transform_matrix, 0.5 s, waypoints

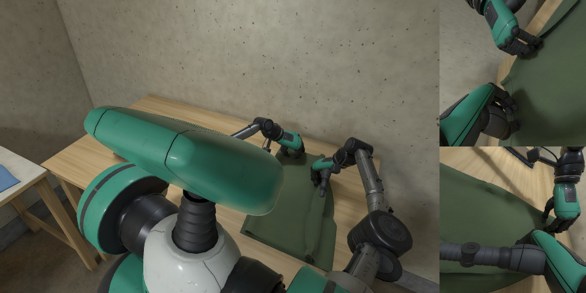R 655 -65 18, -3 -18 -98, 14 97 -18, 44, tips 114 -9 59, 21 50 123, 5 50 122, -12 50 118, -25 52 107. L 749 96 19, 37 3 -93, -40 91 -13, 14, tips 15 -32 124, 21 -62 126, 4 -61 126, -13 -62 122, -28 -64 109. Base. Camera -101 -194 762, 61 48 -63, 61 -79 -1
right matrix: -0.989 0.144 -0.032 0.655 0.147 0.973 -0.179 -0.065 0.005 -0.182 -0.983 0.018; gripper: 0.044; thumb: 0.114 -0.009 0.059; index: 0.021 0.050 0.123; middle: 0.005 0.050 0.122; ring: -0.012 0.050 0.118; little: -0.025 0.052 0.107
left matrix: -0.838 -0.400 0.371 0.749 -0.418 0.908 0.035 0.096 -0.350 -0.126 -0.928 0.019; gripper: 0.014; thumb: 0.015 -0.032 0.124; index: 0.021 -0.062 0.126; middle: 0.004 -0.061 0.126; ring: -0.013 -0.062 0.122; little: -0.028 -0.064 0.109
base: 0.000 0.000 0.000

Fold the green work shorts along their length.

right matrix: -0.989 0.143 -0.034 0.651 0.147 0.973 -0.178 -0.079 0.007 -0.181 -0.983 0.016; index: 0.021 0.049 0.123; middle: 0.004 0.051 0.122
left matrix: -0.839 -0.401 0.368 0.749 -0.419 0.907 0.034 0.096 -0.347 -0.126 -0.929 0.016; gripper: 0.018; thumb: 0.018 -0.029 0.126; index: 0.020 -0.063 0.126
